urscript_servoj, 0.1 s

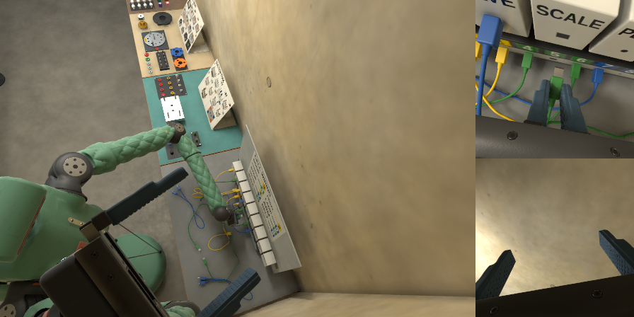R joints 113 1 0 83 42 -102 31, 636 -122 2211, 77 64 0, 59 -72 -36, 110. L joints 55 44 -81 105 31 -76 84, 787 210 962, 47 14 -87, 29 -96 0, 15. Torso joints 931. Base. Camera 636 -172 2463, 9 45 -89, 100 -1 10
servoj([1.9704, 0.0214, 0.0031, 1.4458, 0.7284, -1.7771, 0.5391]) # right
rq_move(0) # right
servoj([0.9516, 0.7666, -1.4124, 1.8271, 0.5418, -1.3285, 1.4631]) # left
rq_move(221) # left
set_torso([0.931])
set_base([0.000, 0.000, 0.0000])

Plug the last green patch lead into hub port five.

servoj([0.9209, 0.7473, -1.4282, 1.7692, 0.5041, -1.2783, 1.4709]) # left
rq_move(255) # left
set_base([0.000, 0.000, -0.0001])
